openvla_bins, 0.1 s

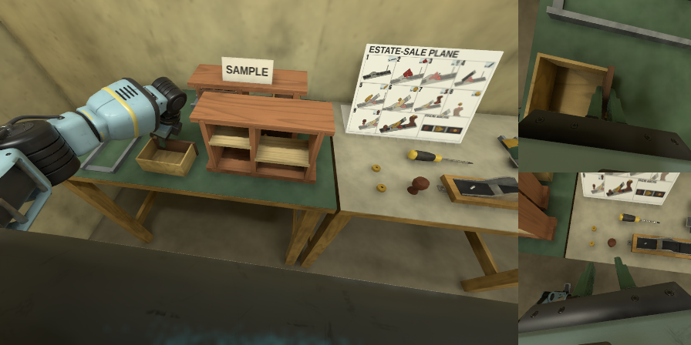R 449 -38 327, 0 14 99, 98 -21 3, 36. L -333 -107 707, -42 50 76, 18 -77 61, 10. Base. Head 8 53. Camera 541, 0 -61 -80

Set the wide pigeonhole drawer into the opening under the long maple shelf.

128 128 128 128 128 128 83 128 123 121 128 128 128 1 128 128 128 128 128
